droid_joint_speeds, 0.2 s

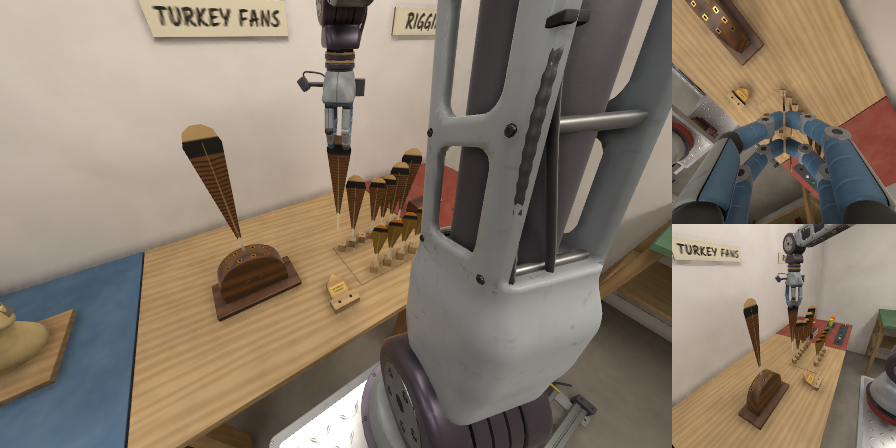R joints 16 11 95 0 74 22, 746 -139 383, 0 0 -100, 79 -62 0, 0, tips 18 -5 146, 18 6 145, -18 6 146, -18 -5 146. Torso joints 430. Base. Camera 275 147 590, 65 -38 -65, -51 -86 0

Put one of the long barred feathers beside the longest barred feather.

[-0.24, 0.09, -0.39, 0.01, 0.33, -0.16, 1.00, 0.000, 0.000, 0.000, 0.000, 0.000, 0.000, 0.000, 0.000, 0.000, 0.000, 0.000, 0.000, 0.000, 0.000, 0.000, 0.00]
